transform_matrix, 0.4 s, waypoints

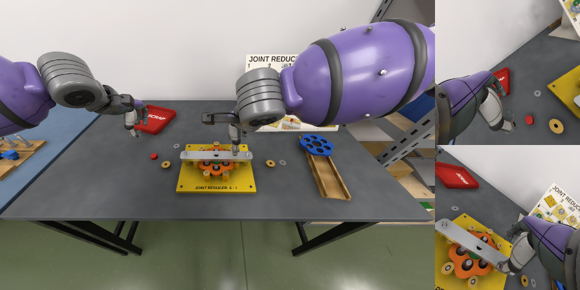R 494 -50 110, 0 0 -100, 100 -1 0, 52, tips 15 13 124, 24 80 125, 6 80 125, -10 40 67. L 545 239 119, 0 0 -100, -100 1 0, 20, tips 16 -22 107, 17 -72 108, 6 -44 74, -10 -41 66. Base. Head 0 45. Camera 182 0 414, 71 0 -71, 0 -100 0
right matrix: 0.005 1.000 0.000 0.494 1.000 -0.005 -0.002 -0.050 -0.002 0.000 -1.000 0.110; gripper: 0.052; thumb: 0.015 0.013 0.124; index: 0.024 0.080 0.125; middle: 0.006 0.080 0.125; ring: -0.010 0.040 0.067
left matrix: -0.007 -1.000 0.001 0.545 -1.000 0.007 0.003 0.239 -0.003 -0.001 -1.000 0.119; gripper: 0.020; thumb: 0.016 -0.022 0.107; index: 0.017 -0.072 0.108; middle: 0.006 -0.044 0.074; ring: -0.010 -0.041 0.066
base: 0.000 0.000 0.000
head: -0.001 0.785

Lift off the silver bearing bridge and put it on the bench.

right matrix: 0.004 1.000 0.000 0.491 1.000 -0.004 0.001 -0.001 0.001 0.000 -1.000 0.107
left matrix: -0.007 -1.000 0.000 0.545 -1.000 0.007 0.003 0.239 -0.003 0.000 -1.000 0.118; gripper: 0.021; index: 0.016 -0.072 0.108; ring: -0.010 -0.041 0.065
head: 0.001 0.784
